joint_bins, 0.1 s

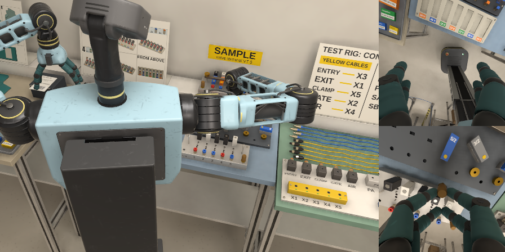R joints 54 86 -71 113 -99 75 -64, 388 -402 101, 1 -1 -100, 1 -100 1, 12, tips 18 -14 131, 19 15 131, -19 6 128, -19 -8 129. L joints 104 60 -78 124 -70 106 -23, 361 203 341, 0 0 -100, 0 -100 0, 112, tips 19 66 131, 19 -66 131, -19 -66 131, -19 66 131. Torso joints 797. Base. Camera -620 -89 992, 75 -11 -66, -11 -99 4

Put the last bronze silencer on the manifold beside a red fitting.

127 125 128 140 124 131 134 0 128 128 128 128 128 128 128 128 128 128 128 128 128 128 128 128 128 128 128 255 128 128 128 128 128 128 128 128 128 128 128 128 128 128 128 128
